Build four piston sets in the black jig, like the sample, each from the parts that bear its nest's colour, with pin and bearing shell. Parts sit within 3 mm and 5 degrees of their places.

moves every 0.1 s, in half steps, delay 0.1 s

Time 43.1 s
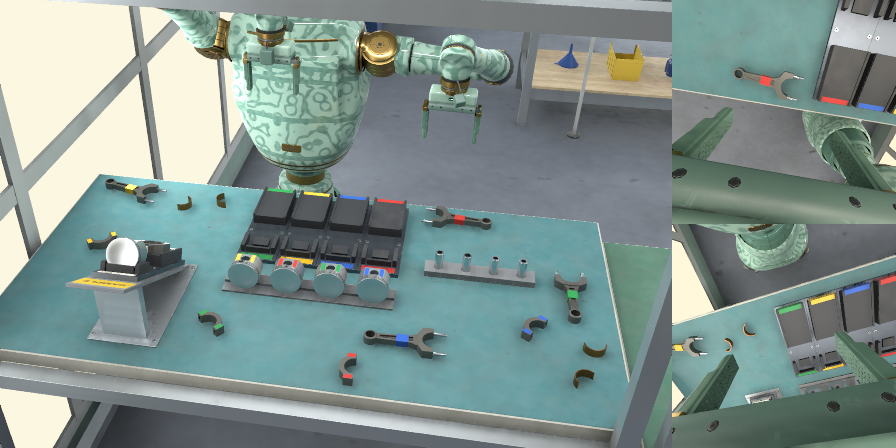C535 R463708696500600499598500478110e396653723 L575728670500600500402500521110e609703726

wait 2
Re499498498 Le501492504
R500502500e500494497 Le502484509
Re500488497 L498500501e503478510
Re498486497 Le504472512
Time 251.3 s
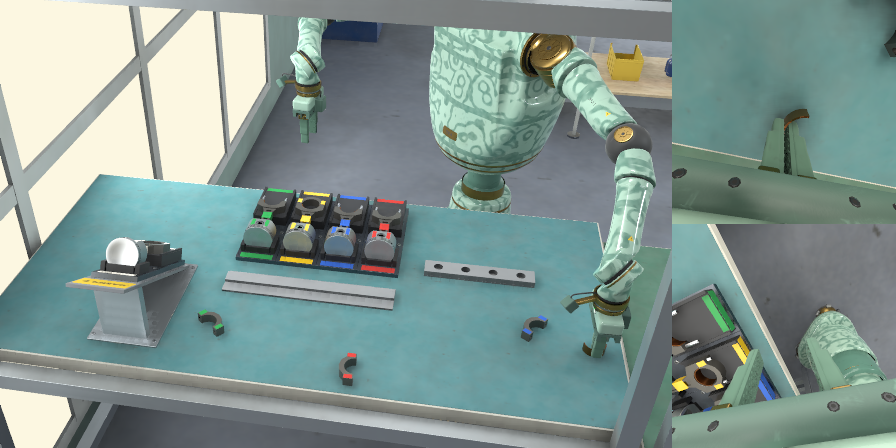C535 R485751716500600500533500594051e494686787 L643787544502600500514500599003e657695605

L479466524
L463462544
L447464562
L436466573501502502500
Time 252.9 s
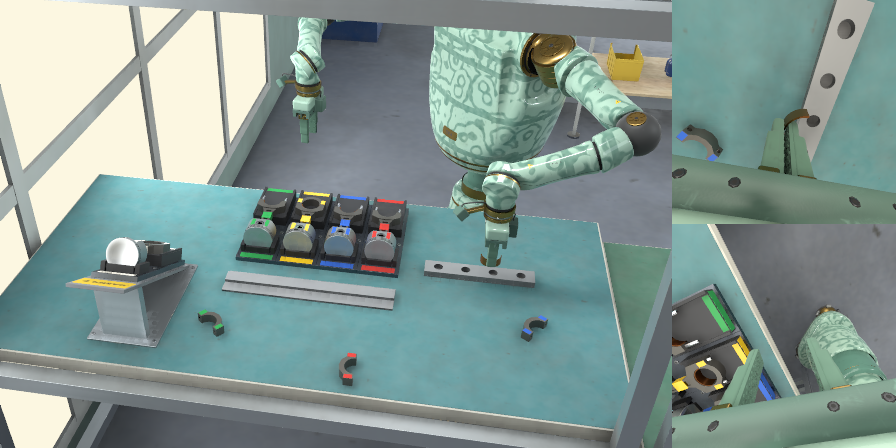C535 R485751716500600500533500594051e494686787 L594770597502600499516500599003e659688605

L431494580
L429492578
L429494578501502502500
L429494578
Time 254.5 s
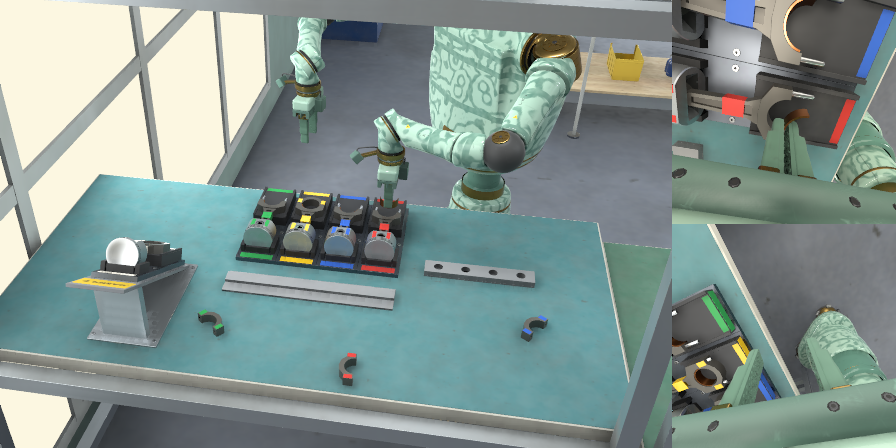C535 R485751716500600500533500594051e494686787 L537770658501600499518501598003e595706616

hold
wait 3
L503500500
hold
hold
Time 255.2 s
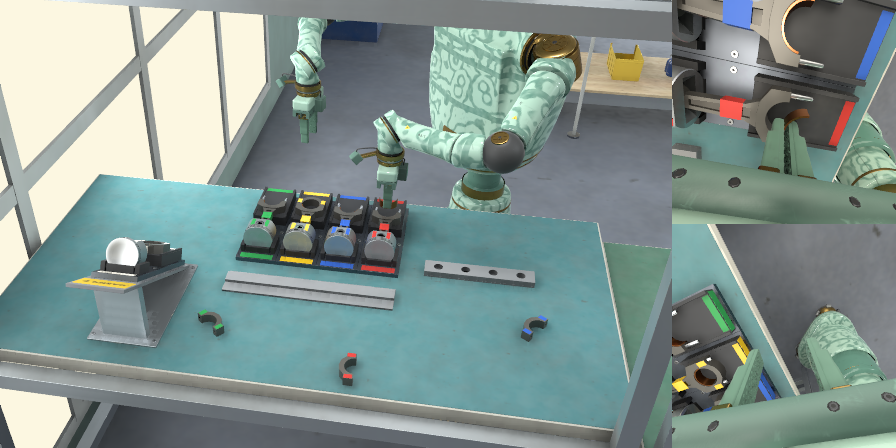C535 R485751716500600500533500594051e494686787 L537771658501600499518500598003e595706616

hold
L500500500
L499504498
L499510498
L499516498
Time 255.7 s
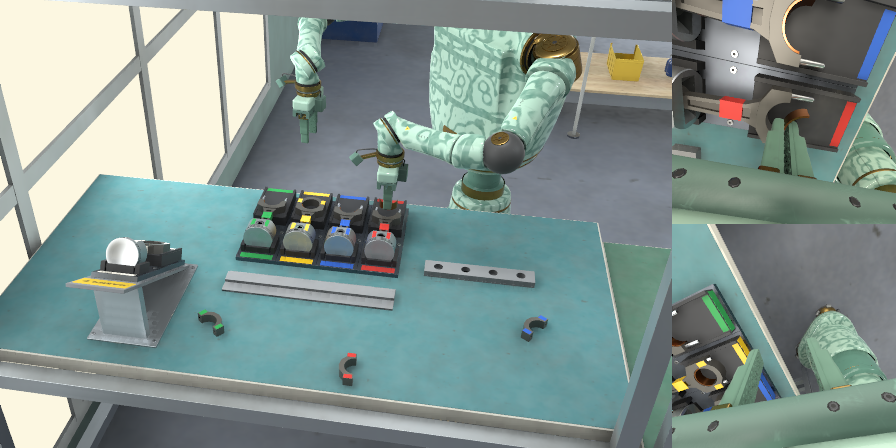C535 R485751716500600500533500594051e494686787 L537772658501600499518500598003e595706617

L500520500498502501500
L501520502
L500518500
L500514500
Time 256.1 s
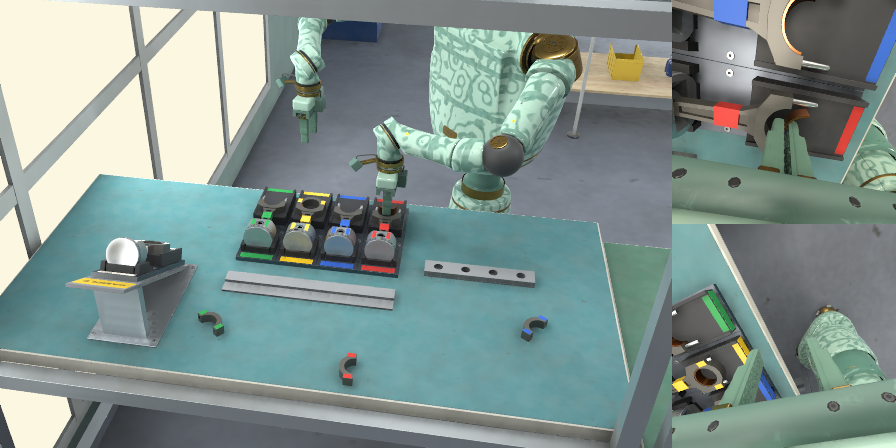C535 R485751716500600500533500594051e494686787 L537776658501600499519501598003e595709618

L501510502
L501506502
hold
hold
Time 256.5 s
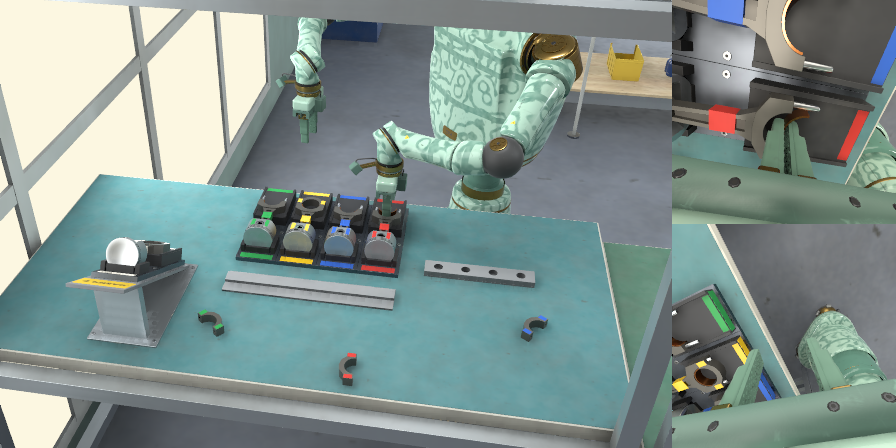C535 R485751716500600500533500594051e494686787 L537778658500600499519501598003e595710618

hold
L500500500500500500510
L500500500500500500508
hold
hold
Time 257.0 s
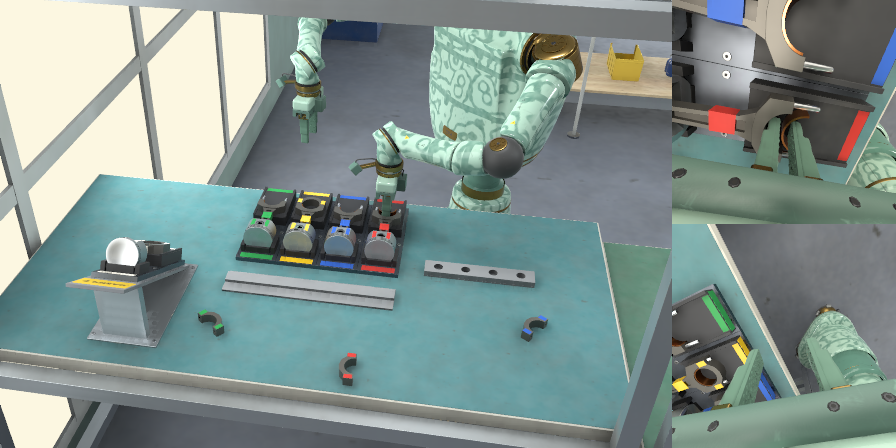C535 R485751716500600500533500594051e494686787 L537779658501600499519501598011e595710618

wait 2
L501490502
L501482502
L502478499
L501480502
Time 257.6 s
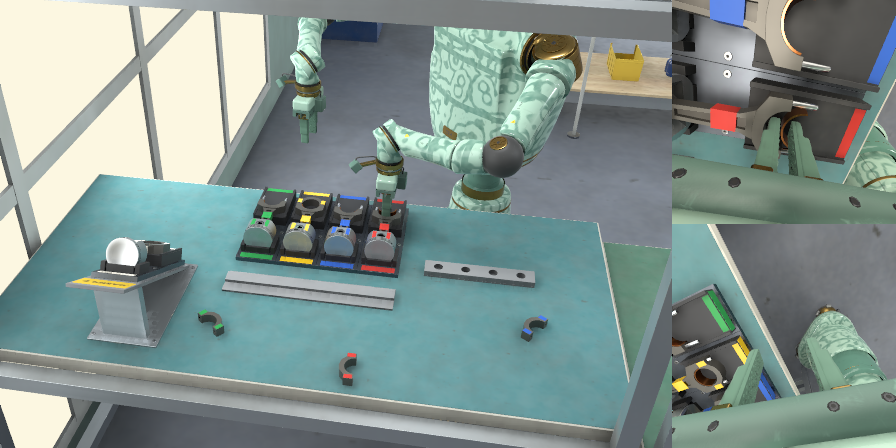C535 R485751716500600500533500594051e494686787 L537777658500600499519501598011e595709618

L502486509500496500500
L504494518500494500500
L504500522
L504506522502498499500
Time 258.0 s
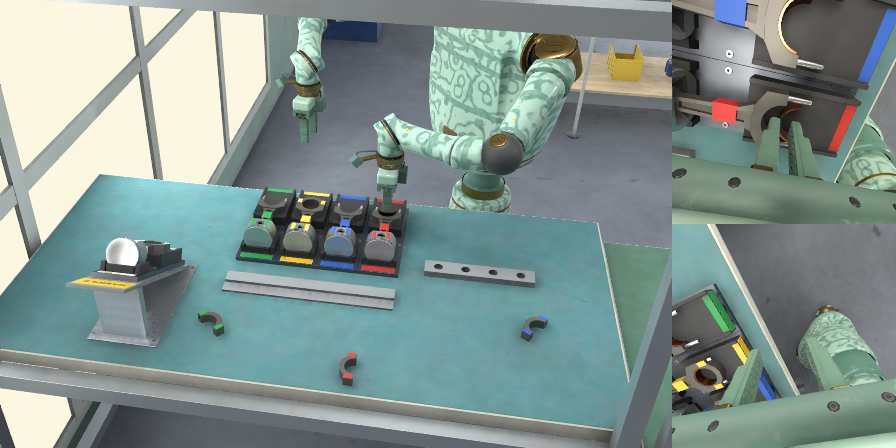C535 R485751716500600500533500594051e494686787 L537774660500600499517501599011e594708618

L504512515
L502516509
L501518504
L500518500
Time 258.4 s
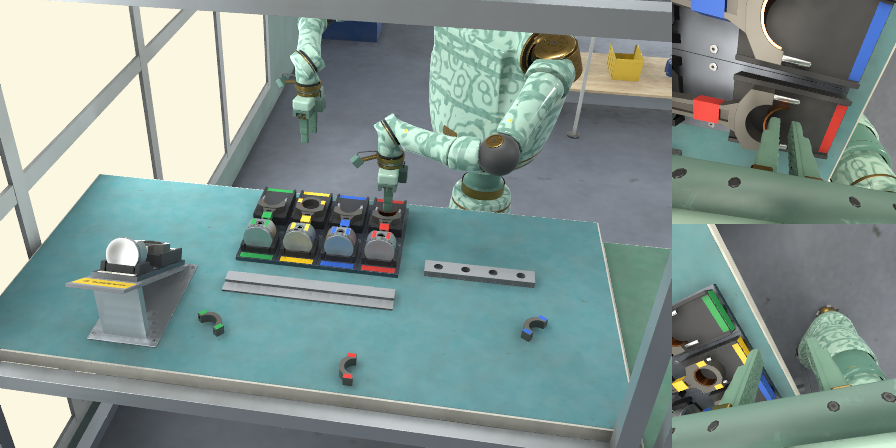C535 R485751716500600500533500594051e494686787 L537776663501600499516501599011e593710619

L501512494
L500506490
L499502486
L498500484
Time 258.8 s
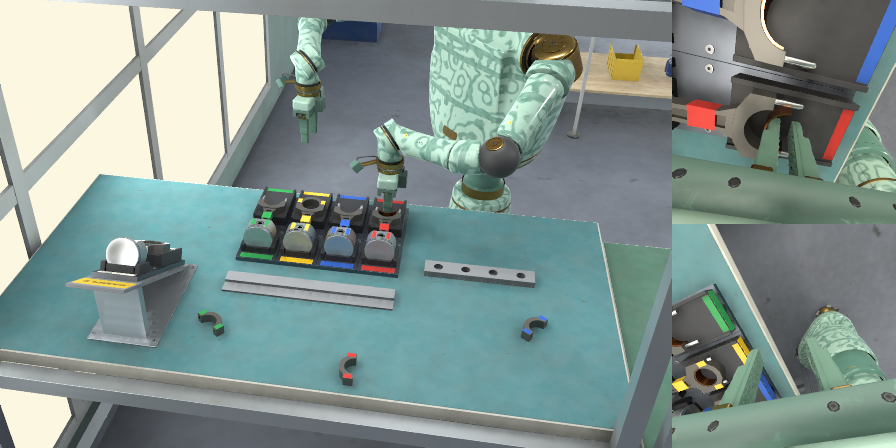C535 R485751716500600500533500594051e494686787 L537779662501600499516500599011e594711620

L497498487
L497498487
L499498488
L500500490
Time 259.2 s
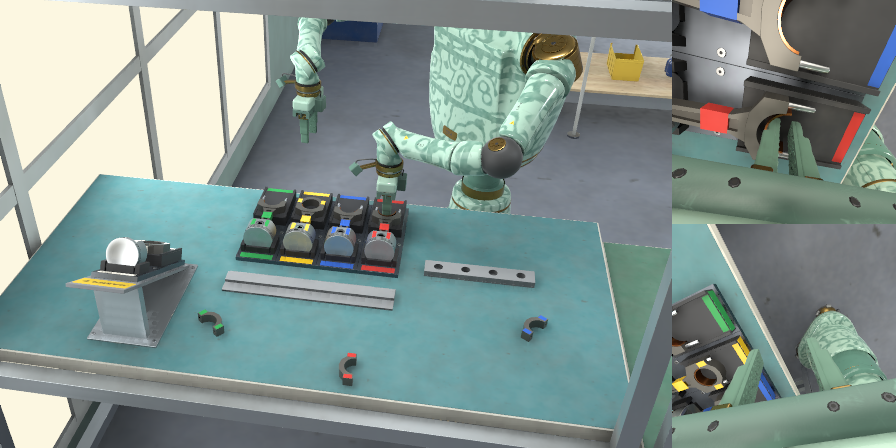C535 R485751716500600500533500594051e494686787 L537779659501600500516500599011e595711619

L501500494
hold
L500498503
L501494507
